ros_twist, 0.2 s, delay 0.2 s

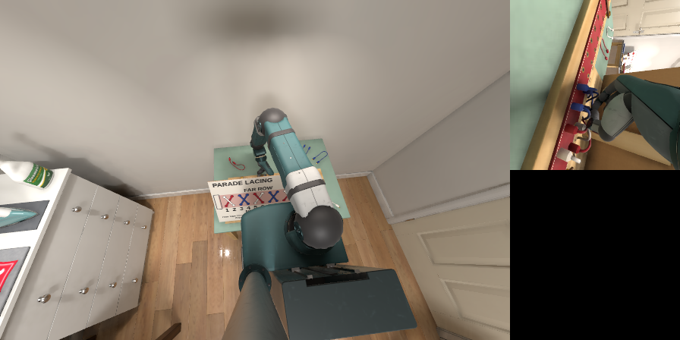R 375 86 47, -56 41 -72, -58 -81 -1, 0, tips 16 38 106, 19 50 107, 7 45 63. Base. Head -6 63. Camera 1 167 965, 45 -4 -89, -10 -100 0

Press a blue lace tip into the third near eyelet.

twist: {linear: {x: 0.001, y: 0.001, z: 0.009}, angular: {x: 0.00, y: 0.00, z: 0.00}}
gripper: {position: 0.000}
thumb: {thumb_x: 0.000, thumb_y: 0.000, thumb_z: 0.000}
index: {index_x: 0.000, index_y: 0.000, index_z: 0.000}
middle: {middle_x: 0.000, middle_y: 0.000, middle_z: 0.000}
cmd_vel: {linear: {x: 0.000, y: 0.000}, angular: {z: 0.00}}
head: {pan: 0.00, tilt: 0.00}
